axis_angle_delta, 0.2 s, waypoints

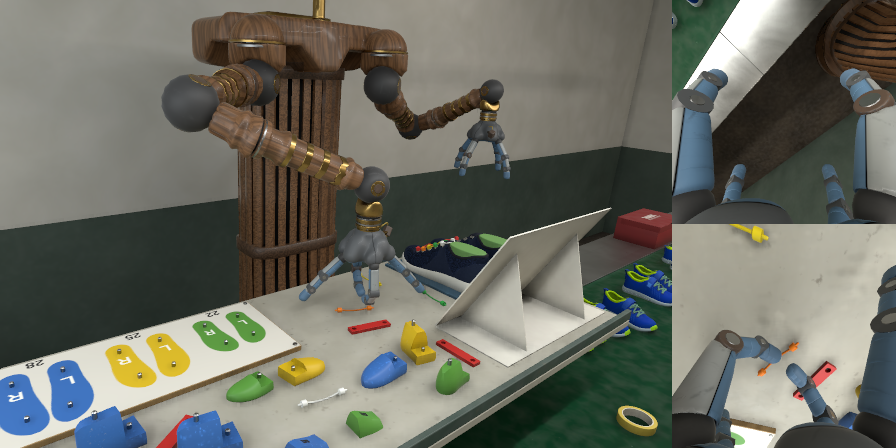R 556 -221 30, 0 0 -100, 91 -41 0, 17, tips 0 -19 163, 146 0 157, 0 18 163, -146 0 157. L 267 604 220, 0 0 -100, 0 -100 0, 195, tips 0 110 179, 110 0 179, 0 -110 179, -110 0 179. Base. Camera 1336 -947 557, -74 60 -31, 62 79 4

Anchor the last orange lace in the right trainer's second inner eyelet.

right position: 0.2 -0.3 -0.3; rotation: 0.67 -0.41 -0.61 0.6; thumb: 0.0 0.0 0.0; index: 0.0 0.0 0.0; middle: 0.0 0.0 0.0; ring: 0.0 0.0 0.0
left position: 0.0 0.1 -0.1; rotation: -0.34 0.90 0.29 0.1
base: 0.0 0.0 0.0
